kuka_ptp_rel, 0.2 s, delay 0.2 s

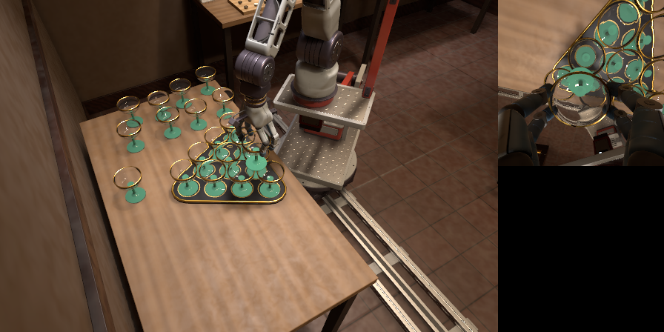R joints 10 14 127 0 40 103, 695 -70 207, 0 0 -100, -39 -92 0, 72, tips 18 -46 147, 18 42 147, -18 41 147, -18 -45 147. Torso joints 380. Base. Camera 1377 217 927, -61 -28 -75, -39 92 -2

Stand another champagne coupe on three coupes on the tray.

PTP_REL {A1 0.06, A2 0.20, A3 0.26, A4 0.00, A5 -0.46, A6 -0.06}
GRIP(57.2)
